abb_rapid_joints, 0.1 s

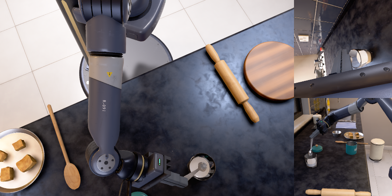R joints 74 57 57 -112 -68 -44, 419 -549 173, 88 6 -47, -39 -47 -79, 1. Torso joints 530. Camera 334 -581 899, -10 28 -95, 94 34 0
MoveAbsJ [73.9,57.4,57.3,-111.8,-68.3,-44.1], vmax, fine, tool0;
g_MoveTo 1.0;
Set_torso [530.0];

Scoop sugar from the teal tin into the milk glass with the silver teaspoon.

MoveAbsJ [71.4,53.0,61.1,-116.7,-62.0,-45.5], vmax, fine, tool0;
g_MoveTo 0.0;
